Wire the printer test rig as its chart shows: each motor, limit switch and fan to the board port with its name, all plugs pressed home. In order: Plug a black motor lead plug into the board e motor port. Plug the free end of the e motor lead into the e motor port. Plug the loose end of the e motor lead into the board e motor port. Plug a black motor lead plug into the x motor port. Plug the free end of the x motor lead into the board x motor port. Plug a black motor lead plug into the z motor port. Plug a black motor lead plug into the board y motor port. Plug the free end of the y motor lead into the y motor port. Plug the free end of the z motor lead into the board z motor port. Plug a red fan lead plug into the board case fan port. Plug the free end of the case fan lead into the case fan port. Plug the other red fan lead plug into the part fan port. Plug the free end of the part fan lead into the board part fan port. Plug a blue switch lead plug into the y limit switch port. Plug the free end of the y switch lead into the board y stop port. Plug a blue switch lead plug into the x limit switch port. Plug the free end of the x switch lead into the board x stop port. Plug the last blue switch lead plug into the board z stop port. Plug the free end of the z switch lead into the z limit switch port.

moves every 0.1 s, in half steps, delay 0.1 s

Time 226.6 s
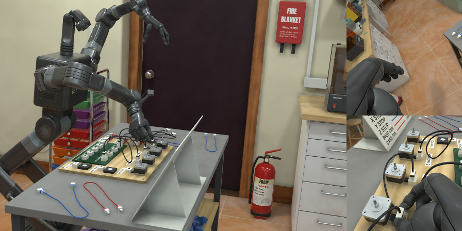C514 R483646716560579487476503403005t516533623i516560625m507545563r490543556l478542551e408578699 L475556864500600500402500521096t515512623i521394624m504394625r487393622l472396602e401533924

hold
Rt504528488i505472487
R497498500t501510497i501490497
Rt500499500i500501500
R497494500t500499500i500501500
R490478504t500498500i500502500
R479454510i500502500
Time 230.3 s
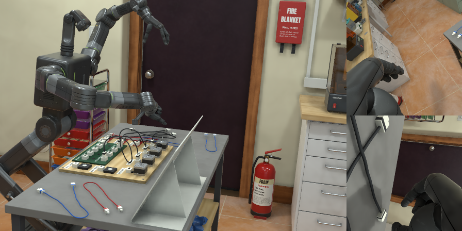C514 R492645787568562541449500586016t515525624i515569625m506543574r490540566l478539560e413600701 L476556864500600500402500521096t515512623i521394624m504394625r487393622l472396602e401533924

hold
hold
hold
R506508506
R514520512
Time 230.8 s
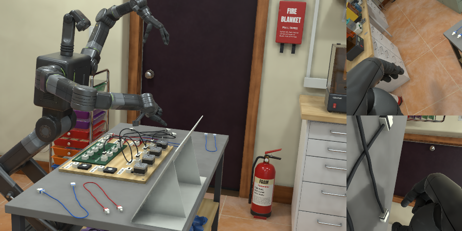C514 R492645787568561541449500586016t515525624i515569625m506543574r490540566l478539560e414601702 L476556863500600500402500521096t515512623i521394624m504394625r487393622l472396602e401533924

R518532516500502500500
R518534513
R511528509
R504520504
hold
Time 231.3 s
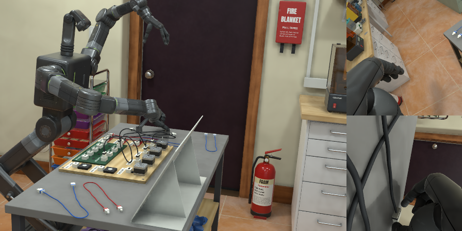C514 R496653790568561540449500586016t515525624i515569625m506543574r490540566l478539560e417605706 L476556864500600500402500521096t515512623i521394624m504394625r487393622l472396602e401533924

hold
Rt500501500i500498500
Rt500503500i500495500
R499500499
Rt500503501i500495500
Rt501503501i501494500
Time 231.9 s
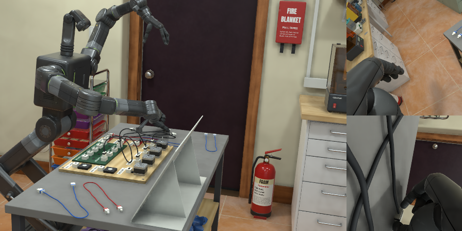C514 R496654790568561540449500586013t514527624i515566626m506543574r490540566l478539560e418606706 L476556864500600500402500521096t515512623i521394624m504394625r487393622l472396602e401533924

Rt501504500
R499498499t501505500i501493500
R499490499t501506500i501493500
R499476499t500501500i500496499
R499452499t501507498i501492497m500500499r500500499l501500499
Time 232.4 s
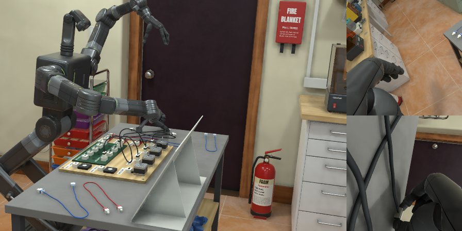C514 R496653790568561540449500586007t515530625i515561627m506543574r490540566l478539560e418605706 L476556863500600500402500521096t515512623i521394624m504394625r487393622l472396602e401533924

R499436499t501512496i502489496m500500497r500500497l501500497
R497440500t501510497i501492497
R499454501t501511497i502491497m500500497r500500497
R499476501m500500497r500500497l501500497
Rm500500497
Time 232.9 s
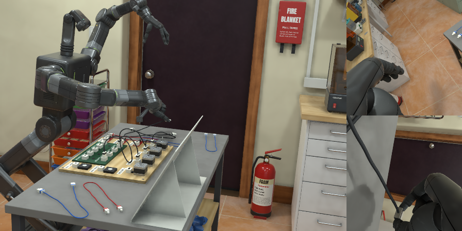C514 R496641790568561540449500586006t515531625i516561626m506544571r490540563l479539557e417598705 L476556864500600500402500521096t515512623i521394624m504394625r487393622l472396602e401533924

Rm500500497r500500497
R499496499m500500497r500500497l500500498
hold
R497486497496498501500m500500497r499501498l500501498
R496470496486494505500
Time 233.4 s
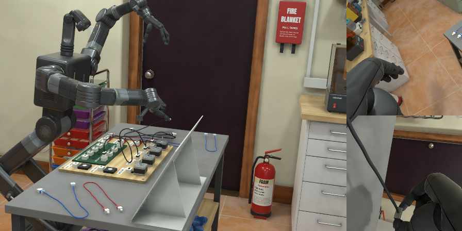C514 R496640790568561540449500586006t515531625i516561626m506544567r491540559l479539553e417598705 L476556863500600500402500521096t515512623i521394624m504394625r487393622l472396602e401533924

R492442489473488509500
R483414474462482512500m500501498r500501499l500501499e514398526
R474398459453474512500i501490497e505390528
R463396447453470512500t502513496i501488496m500501498r500501499e501402530 Le501498499
R457406436455466511500t502515496i501486496r500501499l500501499e491420522
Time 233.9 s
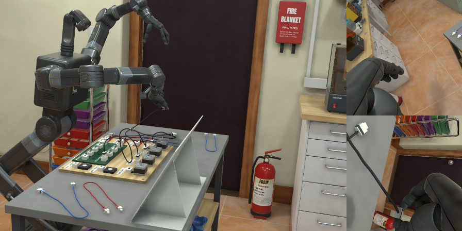C514 R492623784557577529436519574007t515531624i516561626m506545564r490541557l479541552e420579709 L476556864500600500402500521096t515512623i521394624m504394625r487393622l472396602e401533924

R452418424457462508500t502517495i502484495e488434517
R446432416460460505500t502518494i503482494r500501499e479446504
R441444407462458504500t502519493i504480492r499501499e470456492
R437458400463458502500e464464482
R434470397466456502500
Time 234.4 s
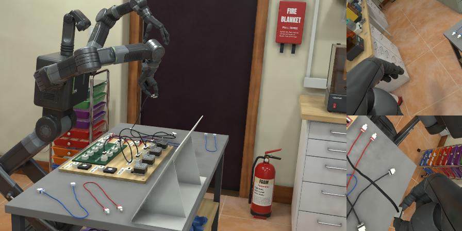C514 R479605763545587517415536539006t515532624i517561626m506545563r490542556l478542551e415563711 L476556864500600500402500521096t515512623i521394624m504394625r487393622l472396602e401533924

R434480397469456502500
R432486396470456501500
R432494393469454500500e434488458
R432498393469452497500e423474463
R432504396469452497500e416476465
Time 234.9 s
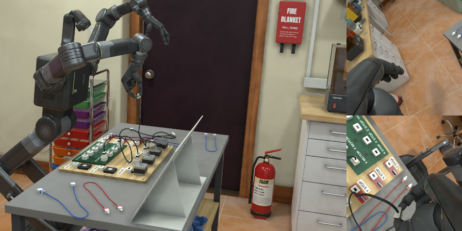C514 R462601737541591510409542494006t515532624i518560626m506545563r489543556l478542551e402559702 L476556863500600500402500521096t515512623i521394624m504394625r487393622l472396602e401533924

R431510400469450497500e411486463
R434518406466448497500t504519494e414506460
R439524411465444495500e416528456
R445534420463442494500e416550453
R453542429461442491500e414568452
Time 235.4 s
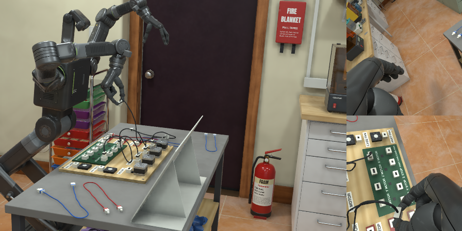C514 R446605712543590503426537444006t516532624i518560626m506545563r489543556l478542551e380559692 L475556863500600500402500521096t515512623i521394624m504394625r487393622l472396602e401533924

R460552439456442487500e417582458
R471558450452444482500
R482572462452448479500
R496586470455456477500e434606481
R510594476466470480500e456584489
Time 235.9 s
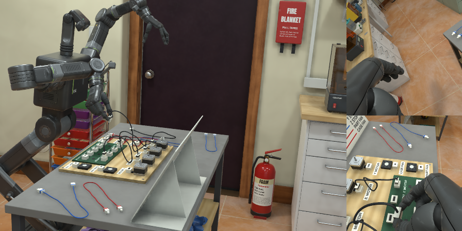C514 R439620698556583492465515407006t516532624i518560626m506545563r489543556l478542551e359579683 L475556863500600500402500521096t515512623i521394624m504394625r487393622l472396602e401533924

R523598478480486488500e490548496
R529584483e514520497 Le501502499
R523560492
R514534497
Rt504520493i501481493
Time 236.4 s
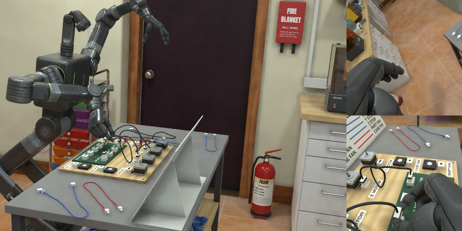C514 R444639693563577488475505403006t516532624i518560626m506545563r489543556l478542551e357591681 L475556863500600500402500521096t515512623i521394624m504394625r487393622l472396602e401534924

Rt504514496i500487496
Rt503510497i499491497
hold
Ri501491497
Rt500510497
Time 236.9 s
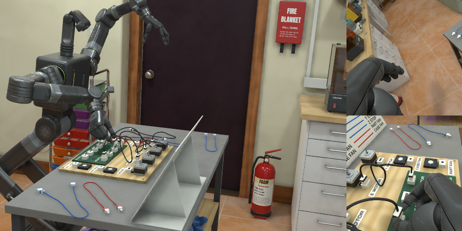C514 R445640693563577488475505403006t518532624i515561626m506545563r489543556l478542551e358591681 L475556863500600500402500521096t515512623i521394624m504394625r487393622l472396602e401534924

R501500501
R503498503
hold
R501498501
Rt499509498
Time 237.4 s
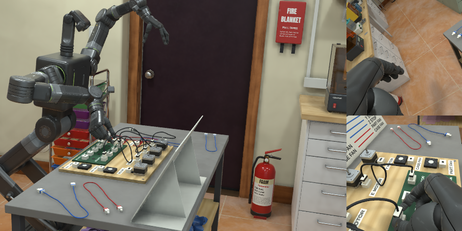C514 R445640693563577488475505403006t518532624i515561626m506545563r489543556l478542551e358590681 L475556863500600500402500521096t515512623i521394624m504394625r487393622l472396602e401534924

hold
hold
hold
hold
hold
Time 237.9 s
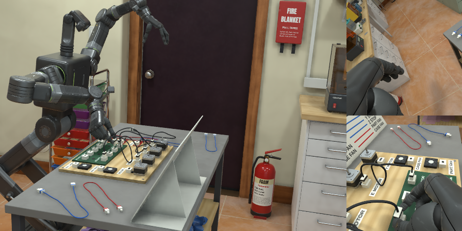C514 R445640693563577488475505403007t516531625i515561626m506545563r489543556l478542551e358590681 L475556863500600500402500521096t515512623i521394624m504394625r487393622l472396602e401534924

hold
hold
hold
R507502493489494500500
R511504489479490498500
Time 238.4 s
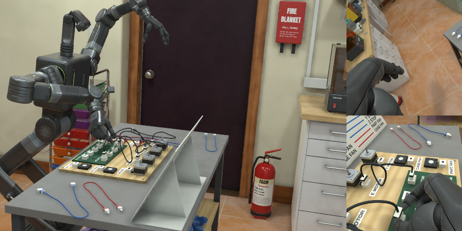C514 R445640693563577488475505403007t516531625i515561626m506545563r489543556l478542551e358590681 L475556863500600500402500521096t515512623i521394624m504394625r487393622l472396602e401534924

R511508492482490498500
R504510499
R496506504
R490502510
R486500514
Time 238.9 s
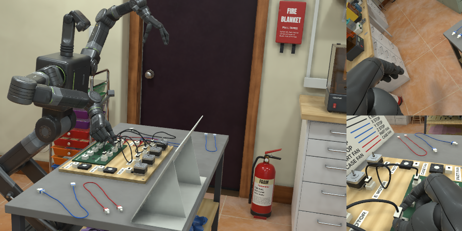C514 R446642692564575484480495402007t516531625i515561626m506545563r489543556l478542551e359591681 L475556863500600500402500521096t515512623i521394624m504394625r487393622l472396602e401534924

R486500517t499510497
R490498513
R497498506
R504498496
R509498492
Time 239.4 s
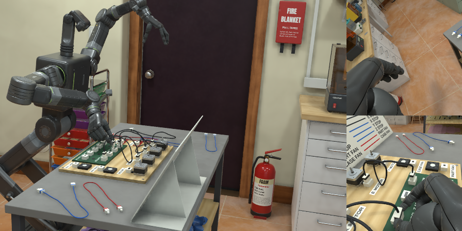C514 R444642695564575484480495402006t514532624i515561626m506545563r489543556l478542551e358592681 L475556863500600500402500521096t515512623i521394624m504394625r487393622l472396602e401534924

R509496492
R509496494
R506496497
hold
hold
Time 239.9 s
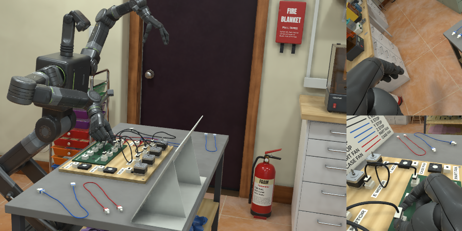C514 R445642693564575484480496402006t514532624i515561626m506545563r489543556l478542551e359591681 L475556863500600500402500521096t515512623i521394624m504394625r487393622l472396602e401534924

R500498503500510500500
R503496506500516500500
R504498504500512500500e531496503
R503502503500506500500
R499508501
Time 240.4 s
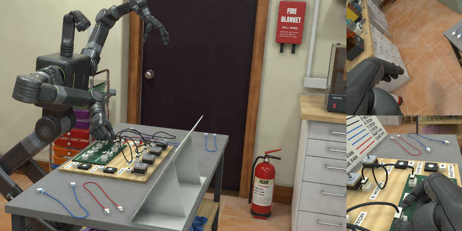C514 R446642693563575479473496404006t514532624i515561626m506545563r489543556l478542551e364590681 L475556863500600500402500521096t515512623i521394624m504394625r487393622l472396602e401534924

R500506500
R500506500
hold
hold
Rt502511497i502488497
